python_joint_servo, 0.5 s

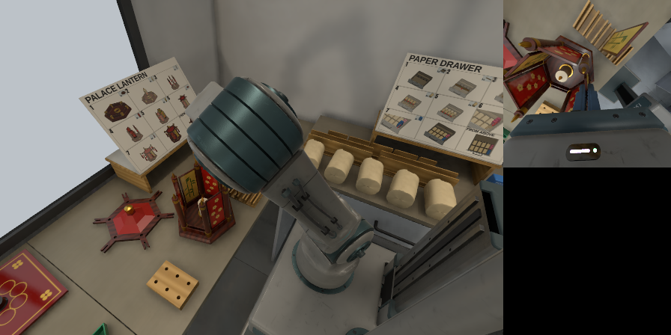R joints 120 -34 94 128 42 58 -5, 417 -57 989, 0 1 -100, -72 -69 0, 3. Torso joints 513. Base. Camera 101 339 1525, 34 -63 -70, -87 -49 1
arm.servo_j([2.102, -0.597, 1.643, 2.229, 0.733, 1.006, -0.088])
arm.gripper.move(0.003)
torso.move(0.513)
base.move(0.000, 0.000, 0.000)

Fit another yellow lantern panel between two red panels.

arm.servo_j([2.140, -0.608, 1.695, 2.248, 0.766, 0.969, -0.113])
arm.gripper.move(0.000)
